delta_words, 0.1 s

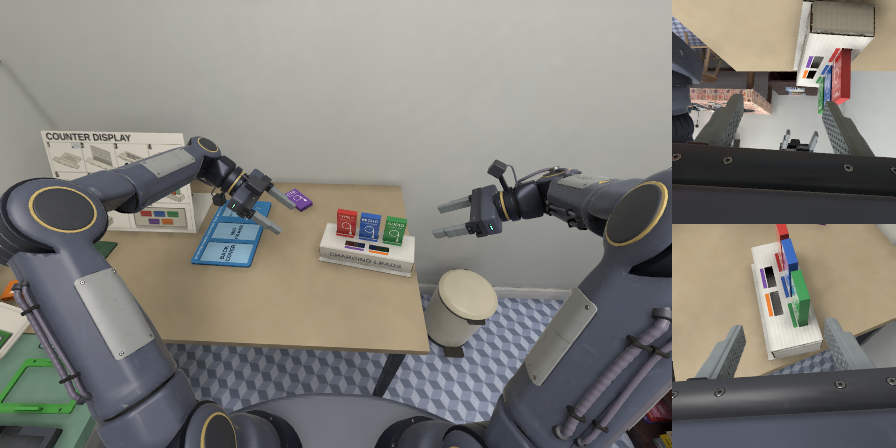R 248 469 446, -73 62 28, 37 1 93, 76. L -129 483 472, 76 62 -21, 27 0 96, 76. Base. Head 2 47. Camera 1467, 0 73 68, 100 0 0

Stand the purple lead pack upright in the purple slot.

R right 0 tipaway 0 L right 0 tipaway 0 B512551511
